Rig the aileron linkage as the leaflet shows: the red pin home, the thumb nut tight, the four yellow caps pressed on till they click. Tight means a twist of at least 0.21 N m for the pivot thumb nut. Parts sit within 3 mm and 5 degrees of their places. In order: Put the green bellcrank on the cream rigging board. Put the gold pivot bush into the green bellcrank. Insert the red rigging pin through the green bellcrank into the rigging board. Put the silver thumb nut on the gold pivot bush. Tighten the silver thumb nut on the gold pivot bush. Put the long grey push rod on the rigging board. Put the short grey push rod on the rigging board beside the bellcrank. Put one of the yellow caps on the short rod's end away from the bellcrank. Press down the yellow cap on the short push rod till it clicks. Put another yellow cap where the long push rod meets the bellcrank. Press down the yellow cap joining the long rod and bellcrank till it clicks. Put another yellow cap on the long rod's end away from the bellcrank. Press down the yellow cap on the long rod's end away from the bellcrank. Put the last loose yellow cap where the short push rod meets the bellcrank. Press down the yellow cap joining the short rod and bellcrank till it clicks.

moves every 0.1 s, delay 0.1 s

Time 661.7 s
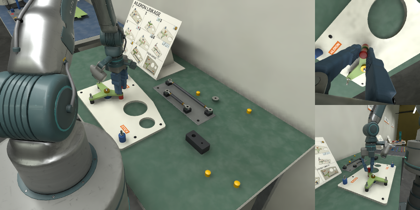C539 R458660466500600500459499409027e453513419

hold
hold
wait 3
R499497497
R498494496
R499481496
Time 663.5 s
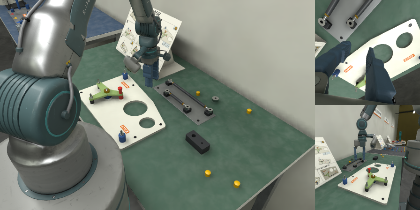C539 R497650465499600500459499409043e476511411

R553504496
R554503497
R554504496
R554503497
R554503496
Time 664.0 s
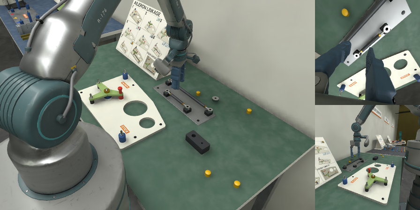C539 R528653464499600500459499409043e492519409

R554502497
R553503497
R550504498
R546507498
R538510498
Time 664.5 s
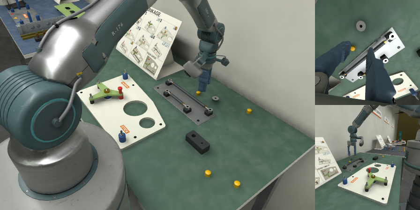C539 R555656463499600499459499409043e506532406

R528513498
R515513499
R505510499
R500505500
hold
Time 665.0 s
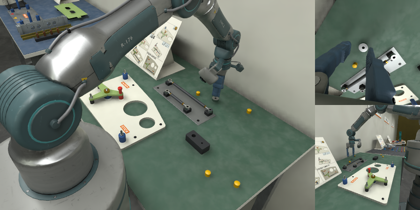C539 R563662463499600500459499409043e510541406

hold
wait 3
R498499499
hold
hold
hold
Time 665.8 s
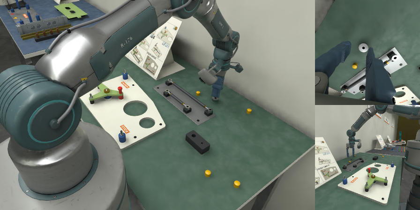C539 R562662463500600500459500409043e510541407

R497507496
R496515494
R497519496
R500516499
R500512501
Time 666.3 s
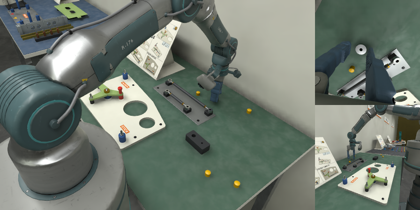C539 R562670462500600500459499409043e511545407

R500508501
hold
hold
hold
R500500499500499500460
R500500499500499500460
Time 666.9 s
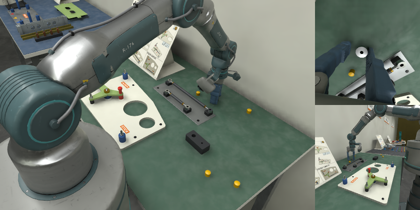C539 R562671463500600499460499408043e511547408

R500500499500500500460
hold
R499500499500500500471
hold
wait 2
R495484498500496500500
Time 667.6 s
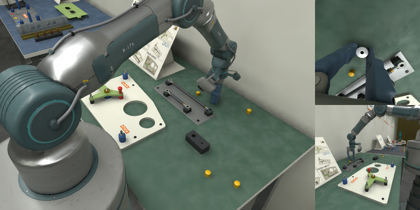C539 R562671463500600499460499409028e511547408

R488468499500491500500
R472462502501485499500
R455471502500481500500
R445482503499478500500
R443489503499477501500
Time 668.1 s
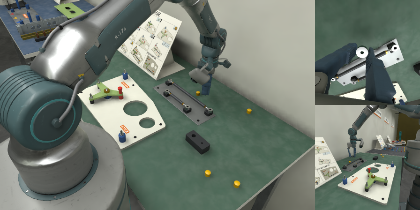C539 R545658464501600500487500401028e501529408

R442492503499476501500
R443492503500474501500
R443492502500473501500
R444493500500473501500
R444493501500473501500
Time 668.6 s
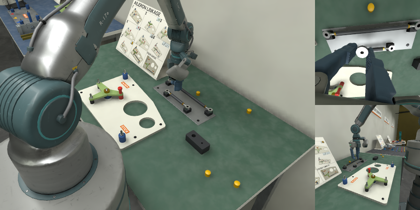C539 R512655465501600500538500407028e485517411

R443493502500473501500
R442492503500473500500
R442493503500473500500
R442493502500474501500
R442493502500475501500
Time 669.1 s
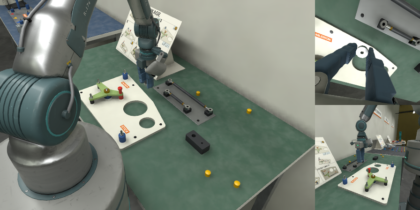C539 R482652467501600500577499436028e468510413

R441493502500476501500
R441493503500477501500
R443494503500480501500
R447498502500483501500
R457506501500489501500
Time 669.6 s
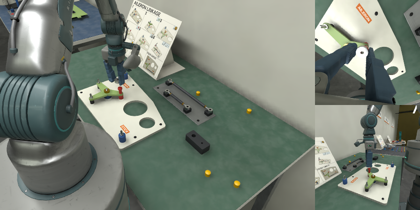C539 R455650469501600500594499466028e450507414

R468513500500494501500
R483515500
R494512500
R499506499
R500501498
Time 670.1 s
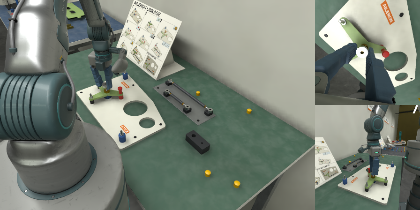C539 R446656470500600500596500471028e445512418

hold
hold
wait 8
R502499498
R502501498
R502502499
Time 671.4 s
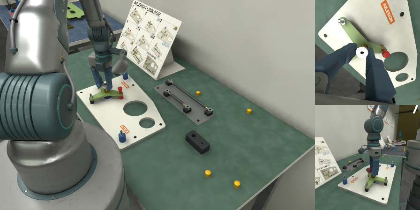C539 R447657469500600500596500471028e446512418

R501503499
R500504499
R499504499
R499504498
hold
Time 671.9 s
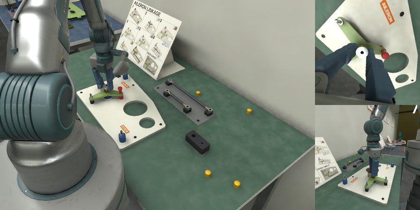C539 R447658470499600500596501471028e446513419

hold
R499504498500500499500
hold
hold
R499500497
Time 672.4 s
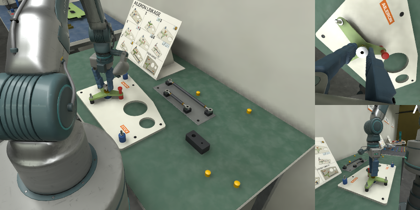C539 R447658470500600500596500471028e446513419

R498497497
R498495497
R499493497
hold
hold
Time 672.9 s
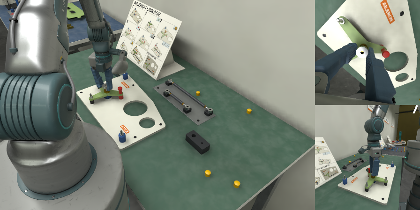C539 R447657469500600500596500471028e445511418

R500498499
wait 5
R500500499
R501502499
R501503499
R501503499
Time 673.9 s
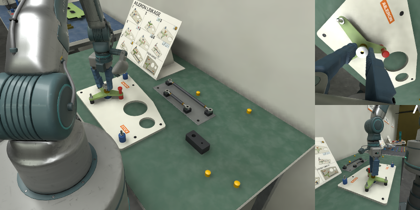C539 R447658469500600500596500471028e446512418

R500503498
R500503498
R500502498
hold
hold
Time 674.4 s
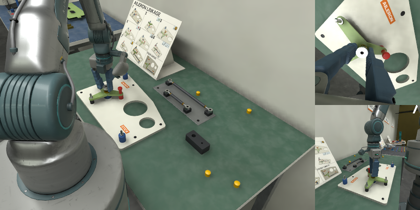C539 R447659469500600500596500471028e446513419

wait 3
R500501497500512500500
R499500496500526500500
R498500495500543500500
R496501494500555500500
R495501495500560500500
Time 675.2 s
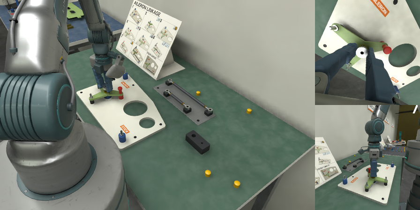C539 R446659468501600500574500432028e445512419

R494501496500561501500
R493501498500562501500
R493501499500562501500
R493501501500562500500
R494501502501562500500
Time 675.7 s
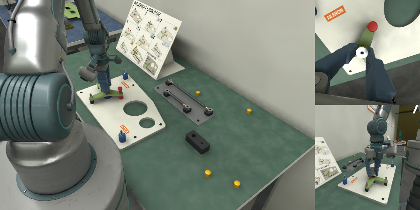C539 R442659467501600499473500404028e442512419

R495501504501562501500
R497501505501562501500
R498501506501561500500
R500501506501561500500
R502501506501562500500
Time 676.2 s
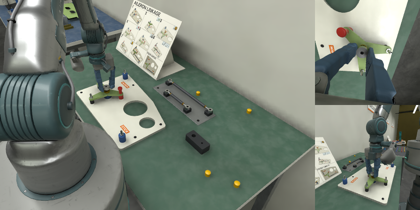C539 R440659471500600499400500493028e442514420

R503501506501562500500
R505501505501562500500
R506501505501562499500
R507501503500561499500
R508501502501561499500
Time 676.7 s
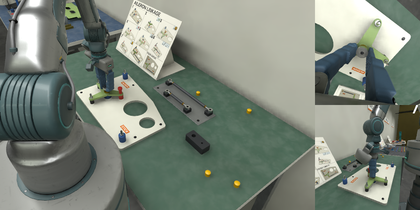C539 R442659474499600500450500587028e443515421

R509501500500562499500
R509501498500562499500
R509501496500561499500
R508501495500561499500
R507501493500561499500
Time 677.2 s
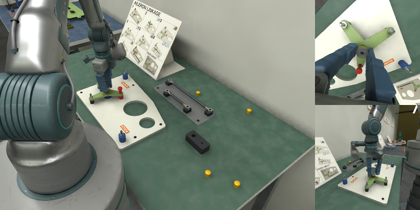C539 R445659474499600500546500589028e445515420

R505501492500560499500
R503501493499549499500
R502501494499536500515
R501501496500520500510
hold
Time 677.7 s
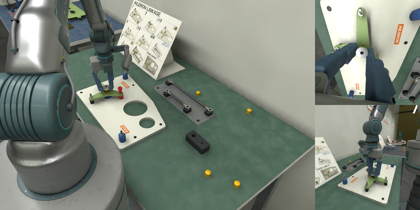C539 R447659471499600500597500523033e446514420

hold
hold
hold
R500498499500499500500
R502498500500494500500
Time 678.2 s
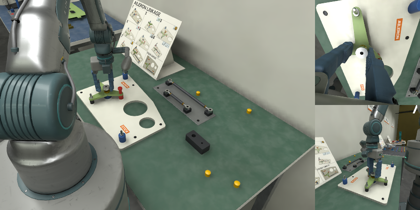C539 R447660471500600500598500521038e446514420

R503498502500487500500
R501499504500469500500
R497499506500452500500
R494499506500444499500
R493499505501443500500
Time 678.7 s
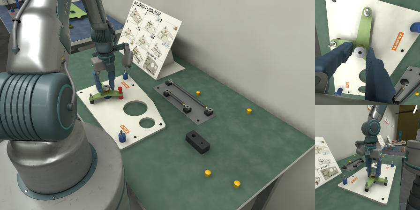C539 R447659474500600500574500568038e446516421

R493499502500443500500
R493499501500443500500
R491499499500442500500
R490499497501442501500
R491499496501443501500
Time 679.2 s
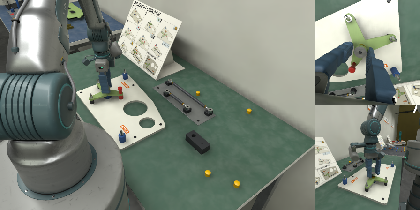C539 R443660475500600500468500595038e443516421

R492498495500443500500
R493498493500442500500
R494499490500442500500
R496499489500443500500
R498498489500443500500
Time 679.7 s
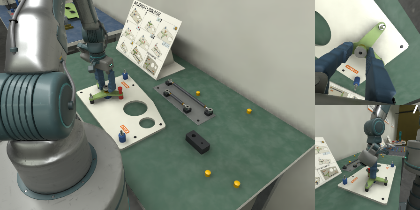C539 R439660472500600500404500529038e441515420

R501498490500443500500
R503498490500442500500
R505498490499442500500
R506498491499443500500
R507499493500443500500
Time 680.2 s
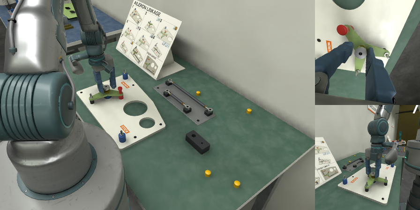C539 R441659467500600500434500425038e442512419

R508499494500443500500
R509499496500442500500
R509498499500442500500
R508498500500443500500
R508498502500443500500
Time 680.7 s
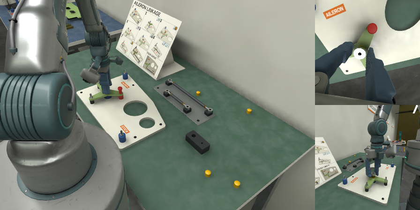C539 R445659466500600500523500403038e445512418

R508499504500442499500
R506499505500444499500
R502499504500454500500
R500498504500466500500
R499498502500481500500
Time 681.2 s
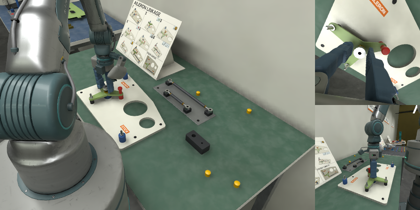C539 R448659469500600500594500465038e446513419

hold
hold
hold
R500499498501500500462
hold
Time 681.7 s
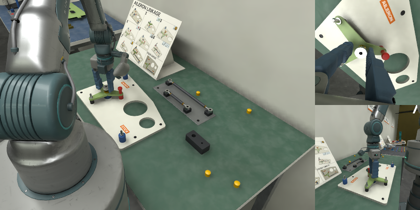C539 R448659469500600500596500471038e446513419

hold
hold
hold
hold
R501498497500507500500
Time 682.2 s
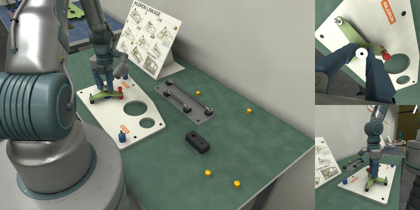C539 R447660469500600500596500471028e446513419

R500499496500519500500
R498499494500534500500
R497499493500549500500
R495499494500558500500
R494499494500561500500
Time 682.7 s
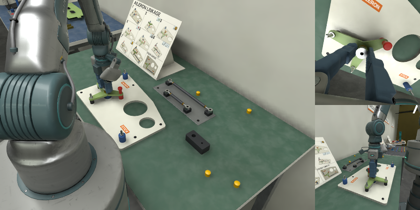C539 R446660468501600501557500418028e445513419

R494499496500561501500
R493498497500561501500
R493498499500561501500
R494498501500561501500
R495499503500562501500
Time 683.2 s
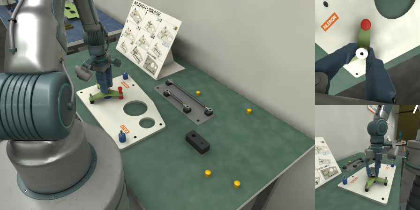C539 R442660468501600499452500412028e442513419

R495499504501562501500
R497500505501561501500
R498500506501561500500
R500499506501561500500
R501499506501561500500
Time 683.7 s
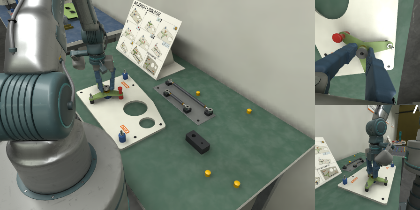C539 R440660471500600499400500505028e442514420

R503499506501561500500
R504499505501561500500
R505499504501561500500
R506499503501561500500
R507499501500561499500
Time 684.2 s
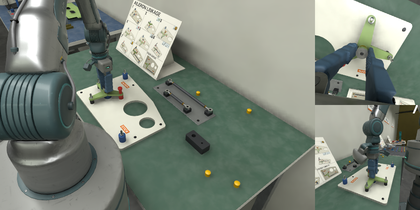C539 R442660474499600500460500592028e443516421

R507499500500561499500
R507499498500561499500
R507499496500561499500
R506499495500561499500
R505499493500561499500
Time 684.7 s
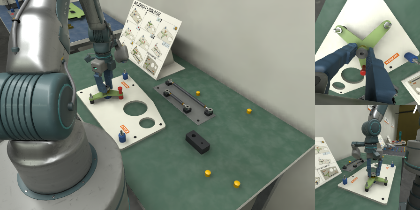C539 R446660473499600500573500569028e445515421

R503499493500555499500
R502499494500543500500
R501499495500527500515
R500499497499512499510
hold
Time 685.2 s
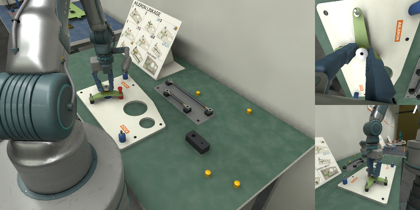C539 R447660471500600500598500520037e446514420

R499499499500500500500
hold
hold
R500499499500496500500
R502498501500491500500
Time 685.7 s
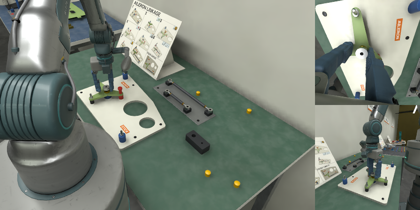C539 R447660471500600500597500524038e446515420

R502498503500478500500
R500498505500460500500
R496499505500447500500
R493499505501443500500
R492499504501442500500
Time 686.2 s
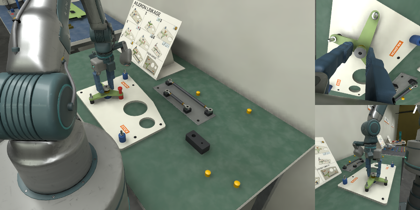C539 R446660475500600500550500587038e445516421

R492498502500442500500
R492498500500443500500
R491498499500443501500
R491498496500443501500
R492499494500442500500
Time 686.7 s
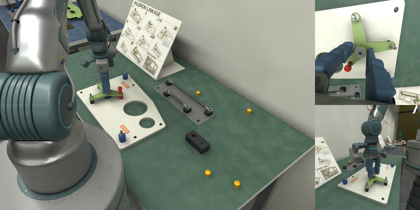C539 R441660474500600499450500586038e443516421

R493499493501442500500
R494498492500443501500
R496498490500443500500
R497498490500443500500
R499498490500442500500
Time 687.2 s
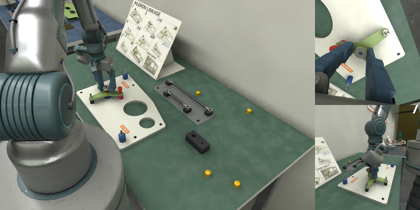C539 R439660471500600500400500510038e441514420

R501499490500442500500
R503499490500443500500
R505499491499443500500
R506499492499443500500
R508499494500442500500
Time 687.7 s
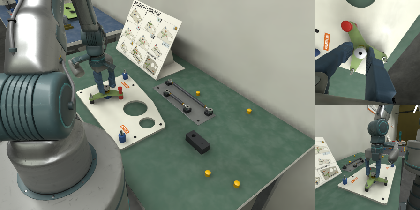C539 R441660467500600500451500413038e442513419

R509499495500442500500
R509499497500443500500
R508499499500443500500
R508499500500442500500
R509498502500442499500
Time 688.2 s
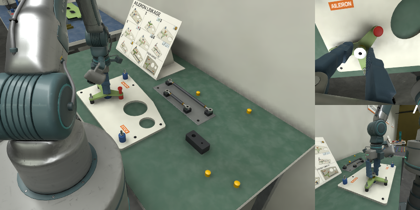C539 R445660466500600500542500409038e445513419

R508498504500443499500
R505498505500449500500
R501499505500459500500
R499498503500473500500
R499498501500488500500
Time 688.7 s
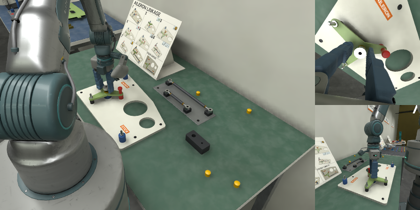C539 R447660469500600500596500471038e446514420

hold
hold
hold
R499499498501500500462
hold
hold
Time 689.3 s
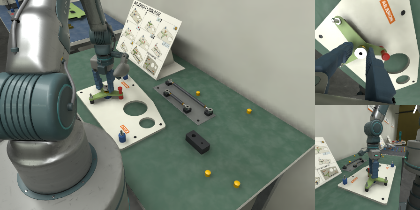C539 R447660469500600500596500471035e446514419

hold
hold
hold
R501498498500507500500
R500498497500519500500
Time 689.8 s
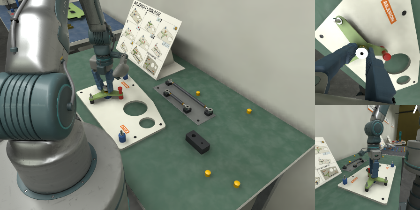C539 R447660469500600500595500468028e446514419

R498498496500534500500
R496498495500549500500
R495498495500558500500
R494498495500560500500
R493498497500561500500
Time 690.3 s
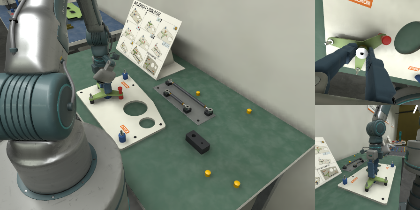C539 R445660467501600500537500407028e444513419

R493498498500561501500
R493498500500561501500
R493498501500561501500
R494498503501562501500
R495498504501562500500
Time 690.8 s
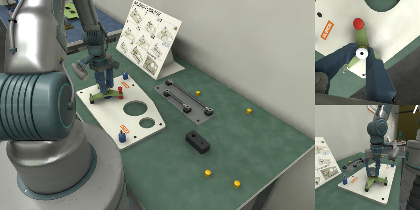C539 R441660468501600499433500426028e442514419

R496498505501561500500
R498498505501561500500
R499498505501561500500
R500498505501561500500
R502498505501561500500
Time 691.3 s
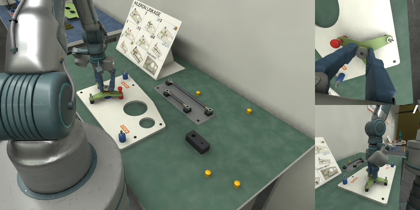C539 R440660472500600499408500538028e442515420

R503498504501561500500
R504498503501561500500
R505498502500561499500
R506498500500561499500
R506498499500561499500
